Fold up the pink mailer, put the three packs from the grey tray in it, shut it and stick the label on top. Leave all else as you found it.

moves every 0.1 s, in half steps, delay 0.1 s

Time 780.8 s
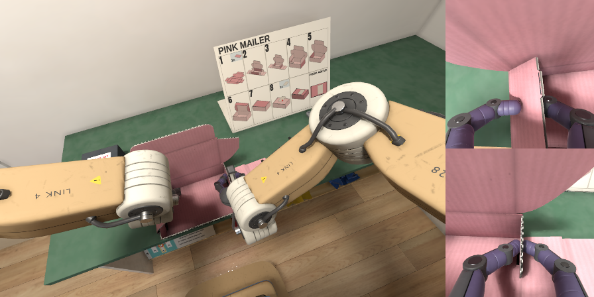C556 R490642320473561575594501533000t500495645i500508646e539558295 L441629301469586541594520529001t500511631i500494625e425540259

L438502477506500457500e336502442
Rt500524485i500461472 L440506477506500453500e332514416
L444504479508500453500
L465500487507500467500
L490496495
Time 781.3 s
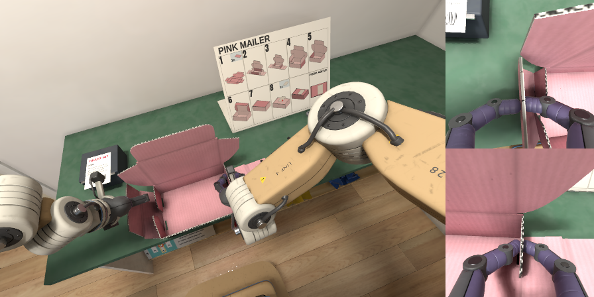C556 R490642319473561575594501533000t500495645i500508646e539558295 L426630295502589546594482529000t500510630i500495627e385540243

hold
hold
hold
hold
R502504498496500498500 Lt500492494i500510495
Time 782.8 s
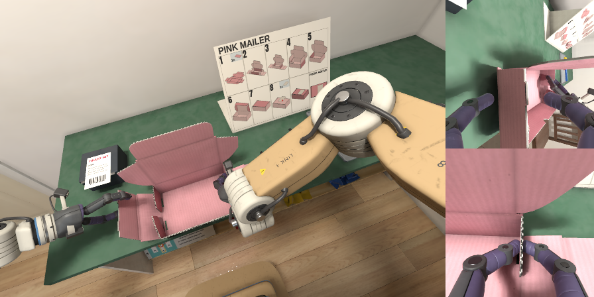C556 R490642320475566571594501533000t500495645i500508646e539555297 L422630295570549551548414517073t500543642i500454646e367556214

L501506494505502488500
L504498498i500498500
Lt500502500
Lt500501500
hold
L510498501502498496500
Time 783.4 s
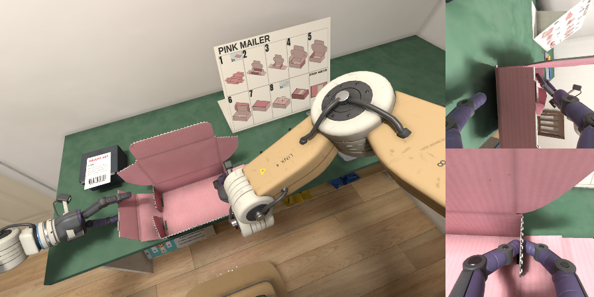C556 R490642320475566571594501533000t500495645i500508646e539555297 L421631295576540551539409513090t500553646i500447647e369563213

L525496506505492492500
L535492509509488487500
L537484509513486483500
L533480509513484483500
L533478509511486483500
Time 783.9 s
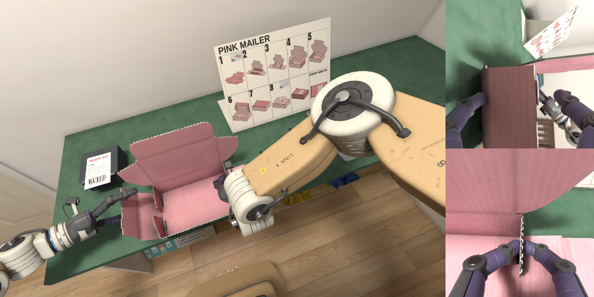C556 R490642320475566571594501533000t500495645i500508646e539555297 L428629297575527560527404509090t500553646i500447647e371569211

L535484509507488485500
L539494509505488490500
L533498507505492494500
L516498503504496496500
hold
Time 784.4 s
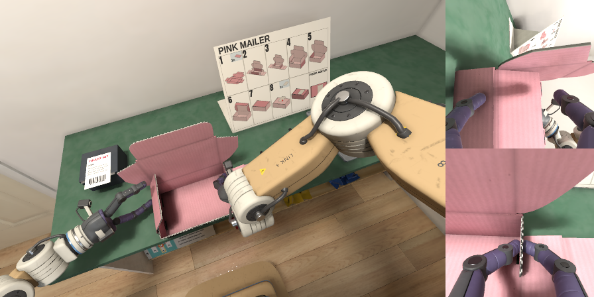C556 R490642320475566571594501533000t500495645i500508646e539555297 L436626299571516569517402506090t500553646i500447646e374575209

hold
L506506501498498504500i500501501
L510516503499496510500
L510520505499496512500
L508516505497496510500
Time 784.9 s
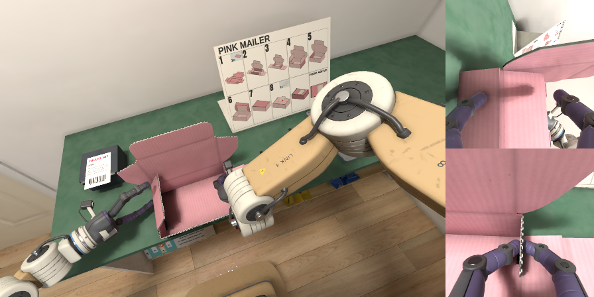C556 R490642320475566571594501533000t500495645i500508646e539555297 L436629300568520570521403507089t500553646i500447647e375576210

L508510503499496506500
L506502499
hold
Li500500499
L506500499500500502500t500495500i500505500
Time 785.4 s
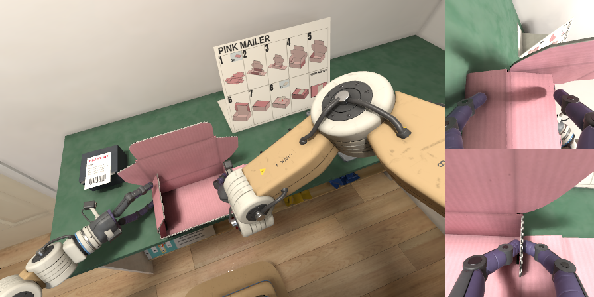C556 R490642320475566571594501533000t500495645i500508646e539555297 L437631301566523572525404508089t500553646i500447647e376577210

L508506503497498512500t500489496i500511497
L511510507494496523500t500489496i500512495
L511512509494494529500t500492495i500513491
L511514507494492529500t500494494i500515486
L510514505492492529500t500489490i500513489
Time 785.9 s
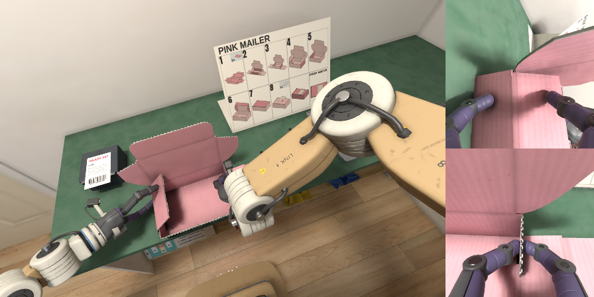C556 R490642320475566571594501533000t500495645i500508646e539555297 L438635302558537573541410513064t500541642i500461640e375574212

L508512505494494529500t500488489i500510493e502486526
L506508501496498518500i500503497e502490520
Lt500496499i500502499
Lt500501507i500506498
Lt500504508i500507498
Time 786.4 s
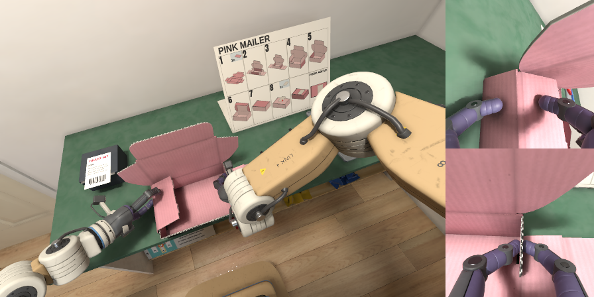C556 R490642320475566571594501533000t500495645i500508646e539555297 L439637303549548573554418518043t500531632i500472630e375572216

Lt500501501i500507498
Lt500498496i500506499
Lt500496494i500505500
hold
L504496502500498504500
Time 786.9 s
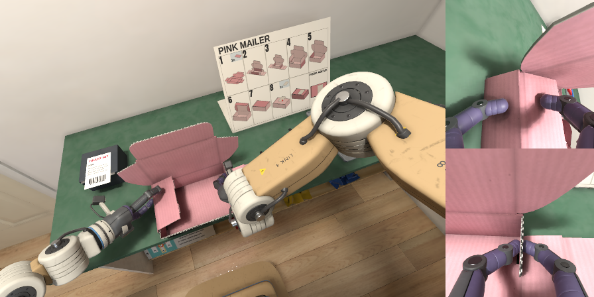C556 R489642320475566571594501533000t500495645i500508646e539555297 L439637303548548573554418518037t500533633i500479629e375572216

Rt500524486i500461471 L508496503498496520500i500505499
L512496503495494537500t500498499
L516498503494494543500
L516498503494494545500
L514500501492494543500t500499499i500504498
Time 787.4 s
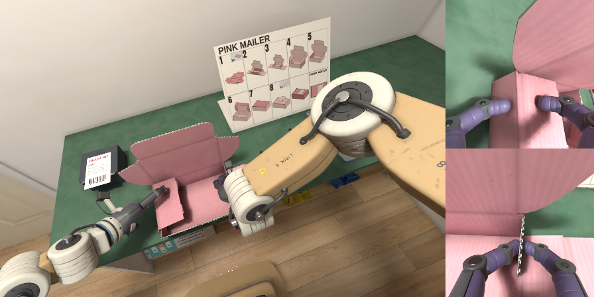C556 R490642320475566571594501533000t500495645i500508646e539555297 L440637304531561573573436523032t500530631i500481629e376570220

L514502501492496545500
L512508499492496545500
L512514499492496545500t500500501
L510518499492498545500
L508524499492500545500t500501502i500502500
